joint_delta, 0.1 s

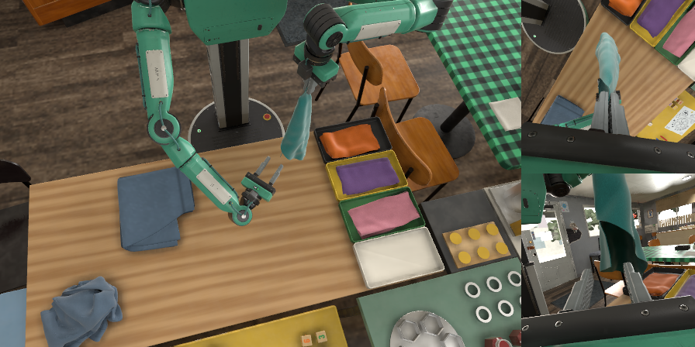R joints 58 10 -92 41 -8 101 -117, 552 24 192, -65 73 21, 75 66 0, 42. L joints 105 33 -78 107 -72 105 -169, 505 111 526, 0 0 -100, 92 40 0, 2. Torso joints 780. Base. Camera 1044 -190 1293, -39 13 -91, 25 97 3

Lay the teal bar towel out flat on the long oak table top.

R502513494555505457502500 L500500500500500500500501 B500500500
